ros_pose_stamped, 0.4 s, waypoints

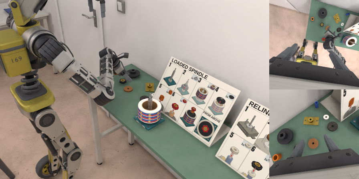R 482 -182 110, 55 -25 -80, -41 -91 0, 66. L 404 -12 471, 0 0 -100, 0 -100 0, 110. Base. Camera -264 -1153 893, 51 63 -58, 78 -63 0
right_pose: {position: {x: 0.4824, y: -0.1820, z: 0.1100}, orientation: {x: 0.927, y: -0.200, z: 0.311, w: 0.069}}
right_gripper: {position: 0.0656}
left_pose: {position: {x: 0.4037, y: -0.0124, z: 0.4709}, orientation: {x: -1.000, y: -0.001, z: -0.001, w: 0.000}}
left_gripper: {position: 0.1100}
base: {forward: 0.0000, left: 0.0000, turn_left: 0.000}

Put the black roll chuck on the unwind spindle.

right_pose: {position: {x: 0.5928, y: -0.0765, z: 0.1122}, orientation: {x: 0.932, y: -0.139, z: 0.330, w: 0.046}}
left_pose: {position: {x: 0.4037, y: -0.0123, z: 0.4709}, orientation: {x: -1.000, y: -0.001, z: -0.001, w: 0.000}}
